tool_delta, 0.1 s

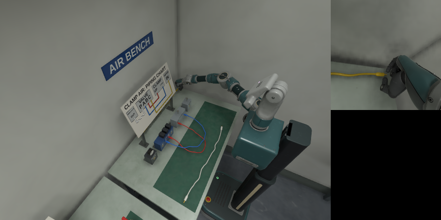R 53 1056 1233, -11 99 10, -53 -14 84, 7, tips 17 31 106, 18 64 108, 6 43 74, -10 40 66, -21 39 59. Base. Camera 1081, -5 74 67, 100 7 0

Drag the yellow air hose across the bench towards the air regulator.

R502502507500500499499t500500500i500499500m500500500r500500500l501500500 B500500500
